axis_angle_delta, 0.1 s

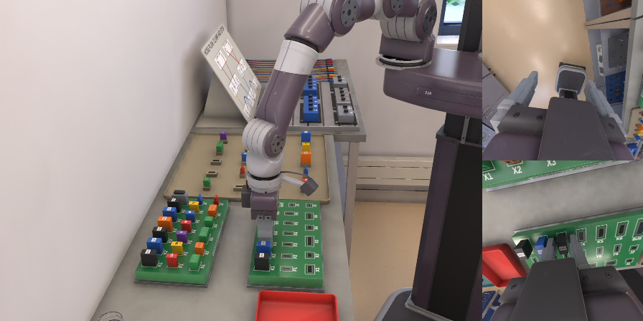R 546 -273 49, 0 0 -100, -87 -49 0, 30. L 524 196 193, 0 0 -100, 0 -100 0, 94. Base. Camera 1205 176 644, -70 -54 -46, -59 81 -4

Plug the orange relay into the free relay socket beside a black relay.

right position: 0.0 -0.1 1.5; rotation: -0.20 -0.96 0.20 0.1
left position: 0.0 0.0 0.0
base: 0.0 0.0 0.0
